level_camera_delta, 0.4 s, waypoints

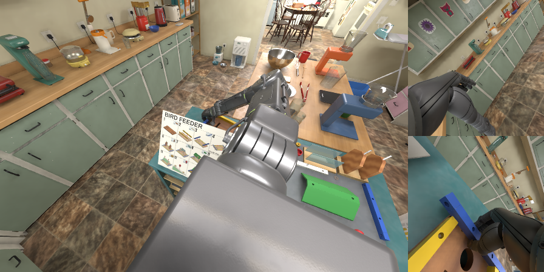R 24 642 625, 12 97 19, -82 -2 58, 11, tips 12 27 104, 20 50 105, 4 50 105, -9 36 47, -18 35 43. L -501 363 16, -18 97 18, 68 26 -68, 81, tips 13 10 103, 18 -89 104, 3 -90 105, -11 -90 102, -24 -88 86. Base. Head -60 52. Camera 676, 0 79 61, 100 0 0

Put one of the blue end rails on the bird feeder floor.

R500504500500500500489t502517494i498492497m501492496r500500500l500500500 L500500500500500500500 B500500500 E500500
